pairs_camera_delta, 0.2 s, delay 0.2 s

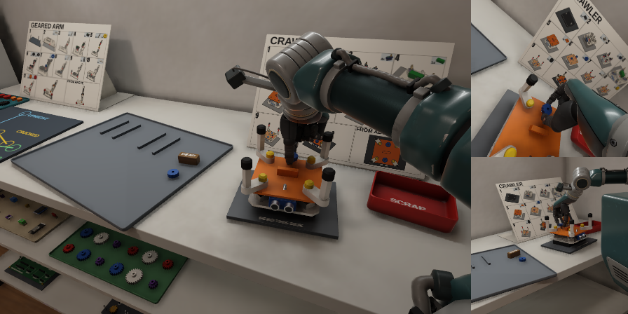R 112 -6 557, 1 84 54, 37 -50 78, 11, tips 15 29 124, 16 65 125, 6 45 63, -10 43 56, -22 42 51. Camera 377, -1 -85 -53

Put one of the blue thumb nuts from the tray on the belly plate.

position x=-1 y=+6 z=+3 rotation rx=-0.1 ry=+28.4 rz=+17.8 grip=-11 thumb thumb_x=+2 thumb_y=+12 thumb_z=-3 index index_x=+2 index_y=-12 index_z=-3 middle middle_x=+0 middle_y=-1 middle_z=+0 ring ring_x=+0 ring_y=+0 ring_z=+0 little little_x=+0 little_y=+0 little_z=+0
